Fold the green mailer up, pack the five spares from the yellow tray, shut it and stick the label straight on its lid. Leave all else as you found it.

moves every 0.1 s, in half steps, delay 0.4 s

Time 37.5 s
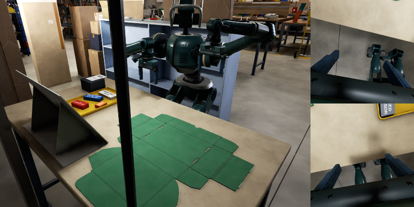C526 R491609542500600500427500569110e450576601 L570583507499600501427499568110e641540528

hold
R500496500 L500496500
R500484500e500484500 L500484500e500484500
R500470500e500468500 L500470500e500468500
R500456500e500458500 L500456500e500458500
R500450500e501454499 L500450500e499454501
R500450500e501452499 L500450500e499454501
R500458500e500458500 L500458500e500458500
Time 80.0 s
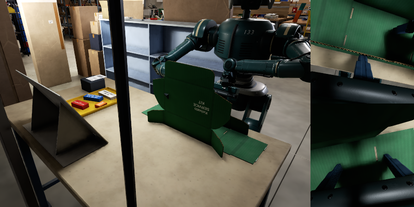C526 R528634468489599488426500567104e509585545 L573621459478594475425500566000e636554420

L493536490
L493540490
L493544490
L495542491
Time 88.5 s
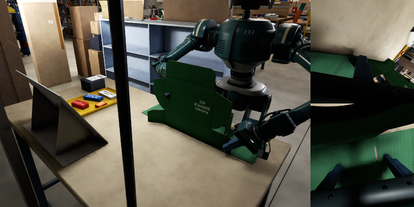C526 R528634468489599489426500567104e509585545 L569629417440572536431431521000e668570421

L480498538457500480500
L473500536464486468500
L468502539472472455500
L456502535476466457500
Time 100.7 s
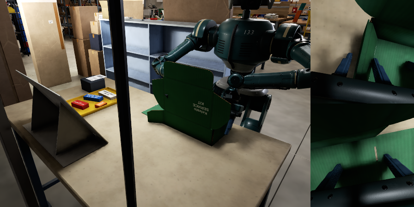C526 R528634468489599489425500567104e509585545 L569627435472591469426500568036e649560418

L506510492
L503512494499498496490
L499512499499500496494
L497512500500500497495
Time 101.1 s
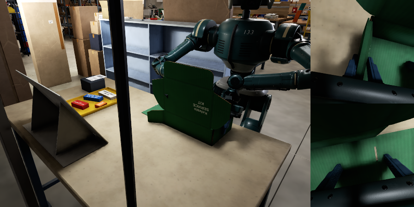C526 R528634468489599488425500567104e509585545 L569627435471591471427498568019e650560418

L497510500500500497495
hold
L496514501
L496520501
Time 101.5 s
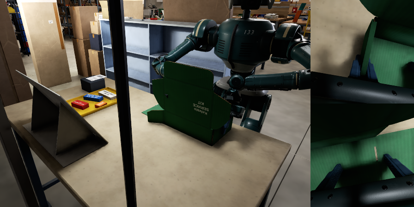C526 R528634468489599488425500567104e509585545 L570627434472591469427500568009e650560418

L496528501
L497536503503500500514
L499542501503498500504
L494534497
hold
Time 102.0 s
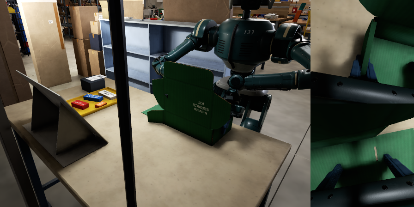C526 R528634468489599488425500567104e509585545 L570627434473591469427501568009e650560418

hold
L495518494
hold
hold
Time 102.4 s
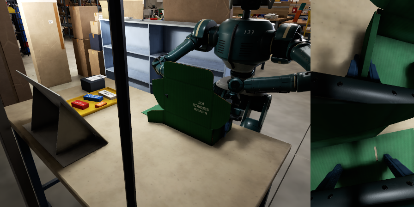C526 R528634468489599488425500567104e509585545 L570631435473592471427500568013e650562419

hold
hold
L495516494
L496514493
L496512493
L497508491497500500487
L497506491
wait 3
L496512493
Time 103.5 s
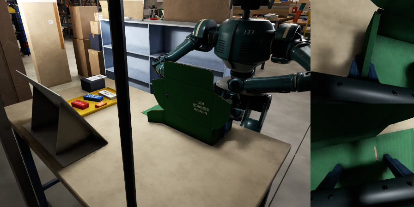C526 R528634468489599488425500567104e509585545 L570631435473592471427500568010e650561418

L496516493499498501514
L496520493499498501504
L496524493
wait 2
L497522491
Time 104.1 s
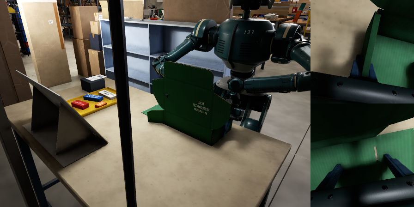C526 R528634468489599488425500567104e509585545 L570631435473592471427501568014e650562419

hold
hold
hold
L497522491
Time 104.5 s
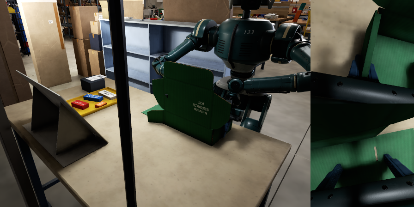C526 R528634468489599488425500567104e509585545 L570631435473592471427500568013e650562419

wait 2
R497514514
R494498525506498497500
R481484548503498494500
R472470567499498490486
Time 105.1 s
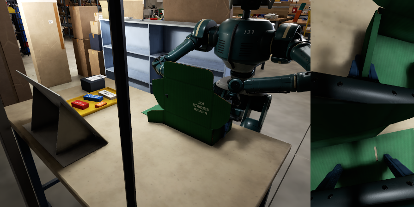C526 R528634468489599488425500567104e509585545 L570631435474592471427500568013e650562419

R465476588498500489500e471490598
R463490598498500489472
R467498605499500487500
R480498607499502487475
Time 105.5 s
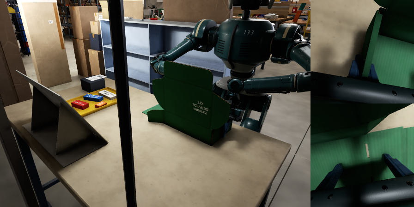C526 R525630478493599489425502566104e505583555 L570631435474592471427500568013e650562419

R505498605498502489500
R529500599498500489478
R554502589499500487500
R570502574499500487480
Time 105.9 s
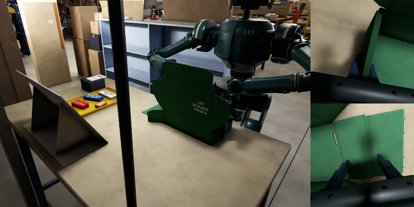C526 R518628501502599487426510566067e501579581 L570631435474592471427500568013e650562419

R577504541498500489500
R578506504498500489480
R562506458500500489500
R538506432500500492477
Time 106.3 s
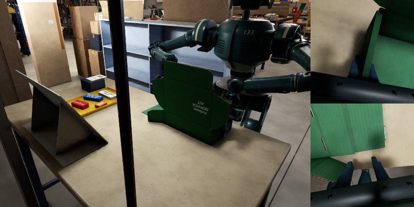C526 R531627522511598484427519566032e503572602 L570631435474592471427500568013e650562419

R496504435500502494500
R458504452
R432506460499500499500
R426506457
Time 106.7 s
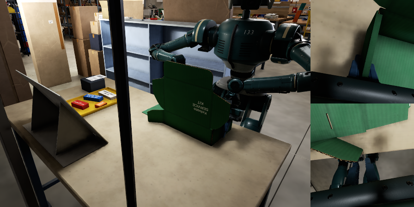C526 R543628513518597483429525566003e504580593 L570631435474592471427500568013e650562419

R442506442
R468504425
R494504415
R515502414
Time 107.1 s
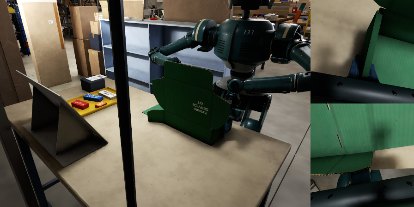C526 R529629504519597482430526566000e502580588 L570631435474592471427500568013e650562419

R539502428
R555502448
R563502474
R560500493
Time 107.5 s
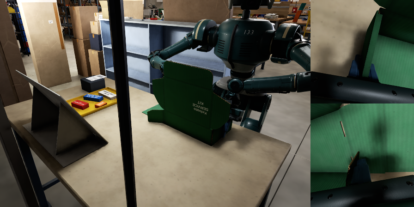C526 R529629488519597483429526566000e503584570 L570631435474592471427500568013e650562419

R542500504
R528500507
R515502505
R506502500
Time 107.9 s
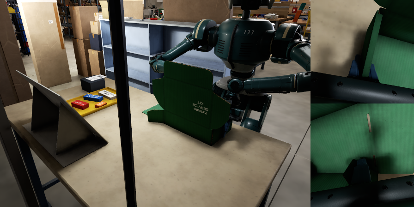C526 R543629482518597482429526566000e506588561 L570631435474592471427500568013e650562419

R501502499
hold
hold
hold
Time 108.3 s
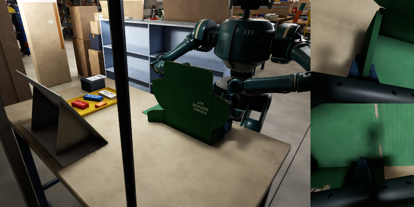C526 R546629483518597482429526566000e506588561 L570631435474592471427500568013e650562419

hold
R499504496
hold
R497504497
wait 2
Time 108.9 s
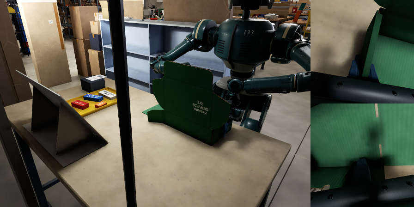C526 R546629483518597482429526566000e506589560 L570631435474592471427500568013e650562419

R494502497
R486502494
R462502492
R435502495
R418502512500500497500
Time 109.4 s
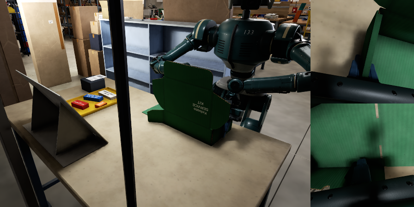C526 R545630483519597482429526566000e506588561 L570631435474592471427500568013e650562419

R409500528499502496500
R400498536495504489500
R391494530491508481500
R386494511489510477500
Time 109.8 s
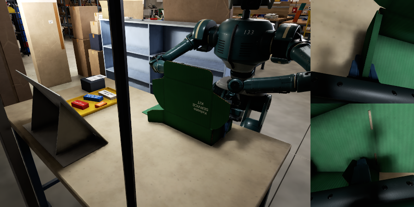C526 R535630482519597482429526566000e504586565 L570631435474592471427500568013e650562419

R382494488488510476500
R394496460488510476500
R409500440487510477500
R426502430488510478500
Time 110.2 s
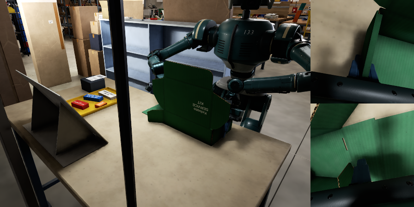C526 R513628489528593476436537567000e501581577 L570631435474592471427500568013e650562419

R447504429491508481500
R461504429492508483500
R493504425491510481500
R529506423491510481500 L499522493497500503500
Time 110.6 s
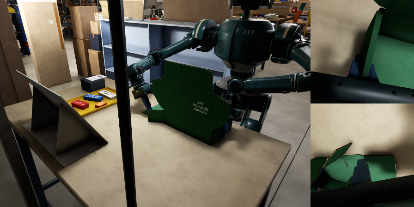C526 R491627480542583464450554567000e501581564 L570631435474592471427500568013e650562419

R548506452493512487500
R548506499497516494500
R543504540499522499500
R540504561500526500500e499538630
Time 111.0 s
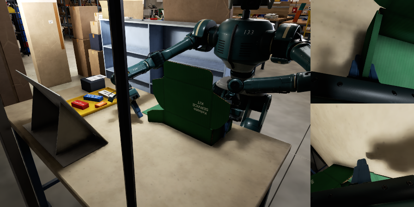C526 R487628463553572454465567565000e506579545 L570631435474592471427500568013e650562419

R550508562498518504500
R562514557495508510500
R564512536491496528500
R562510513489484549500 L499522493
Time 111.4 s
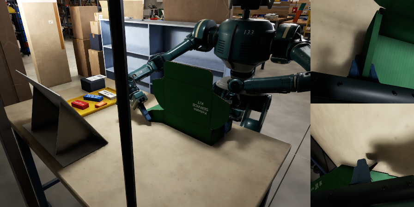C526 R496628467547570447475569568000e505588566 L570631435473592471427500568013e650562419

R557504496497484561500
R549500485508490564500
R543498476527506555500e501514428
R543502470544528541500
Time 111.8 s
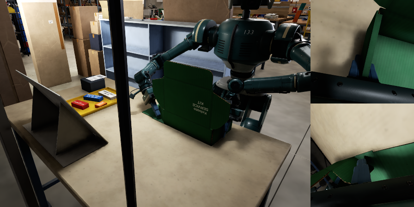C526 R509630478534573441466568565000e506589584 L570631435473592471427500568013e650562419

R538502459544536530500
R530502447536530524500
R519502444522524515500
R504502449507520504500
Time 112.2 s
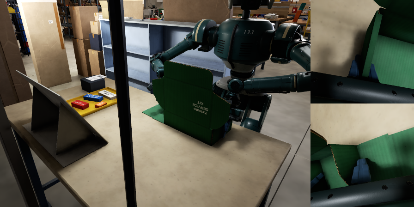C526 R521630474495590457443533575000e507591570 L570631435473592471427500568013e650562419

R494502462500516500500
R492502474499510499500
R495502486
hold
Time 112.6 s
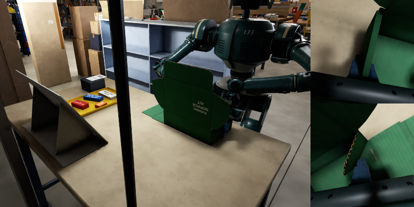C526 R526630464478594474455513588000e512591546 L570631435473592471427500568013e650562419

R500502506500496500500
R504502519503490500500
R504496540503484500500
R502486558500480497500
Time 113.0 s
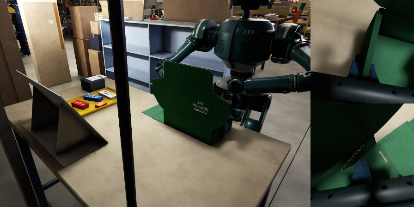C526 R524630460477594475461514591000e514591543 L570631435473592471427500568013e650562419

R500458558496484493500e474492563
R497426547497492491500e475482543
R483420549503492492500
R461434558511488495500
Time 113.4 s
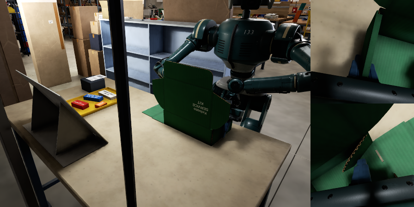C526 R526629466479594474453514587000e510590552 L570631435473592471427500568013e650562419

R437462573519484494500
R419488584521482494500
R414512586523482492500
R417530584523482492500
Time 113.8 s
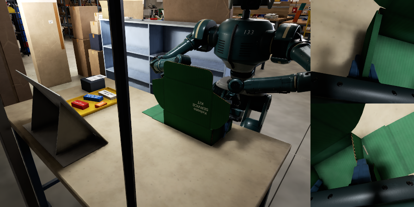C526 R522613480487596473445515582000e503584561 L570631435473592472427500568013e650562419

R421550577520482492500e502490564
R430564566519482494500
R448560546517486495500
R467544529511492498500
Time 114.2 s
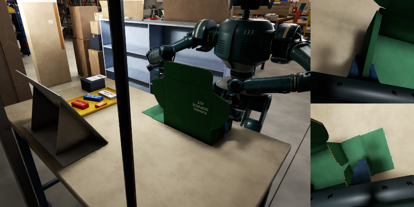C526 R504614499495599488435506576000e499577578 L570631435473592471427500568013e650562419

R483526514507496499500
hold
R497502497
hold
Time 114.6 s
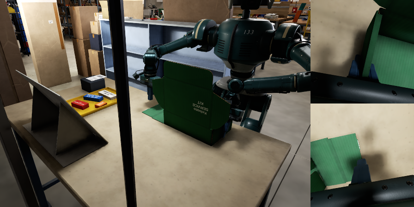C526 R493625510500600498428501569000e500577585 L570631435473592471427500568013e650562419

hold
R501506499
R504516499
R506526500
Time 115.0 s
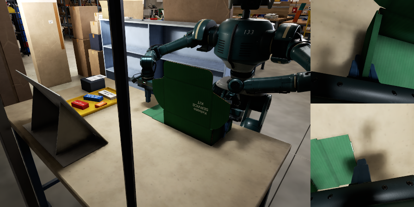C526 R491627511500600500427500568000e500577585 L570631435473592471427500568013e650562419

R506534500500502500500
R504534499
R503524497
R504514493
R507506490
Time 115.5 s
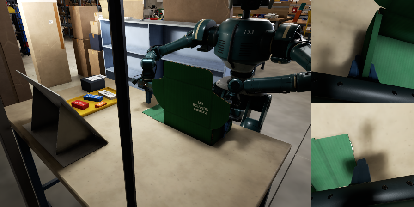C526 R493632512500600500428500569000e501578586 L570631435473592471427500568013e650562419

R510504488
R510504488
R509498489497500497500
R506492492493500493500
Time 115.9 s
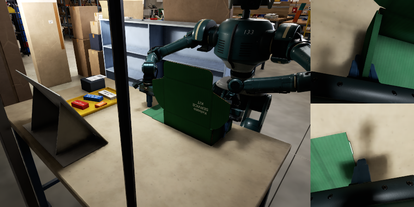C526 R493635511500600500428500569000e502579585 L570631435473592471427500568013e650562419

R509480489486498485500
R510466488481498480500
R513460485477498475500
R516456482475498474500
